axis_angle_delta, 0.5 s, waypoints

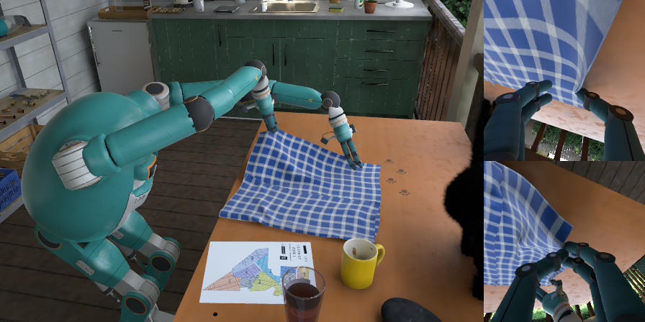R 505 280 143, 21 23 -95, -36 92 14, 0, tips 0 -2 144, 12 8 147, -12 1 144. L 798 303 26, 47 -26 -84, 7 96 -26, 36, tips 0 27 146, 12 -26 146, -12 -26 146. Camera 736 -1013 783, -22 83 -50, 97 24 -4

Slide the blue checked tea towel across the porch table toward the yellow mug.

right position: 0.0 -0.1 0.0; rotation: 0.11 -0.27 -0.96 0.1; gripper: 0.0; thumb: 0.0 0.9 -0.5; index: 0.0 -1.3 -0.6; middle: 0.0 -0.6 -0.3
left position: -0.1 0.0 -0.1; rotation: 0.77 0.47 0.44 0.3; gripper: 3.6; thumb: 0.0 0.0 0.0; index: 0.0 0.0 0.1; middle: 0.0 0.0 0.1
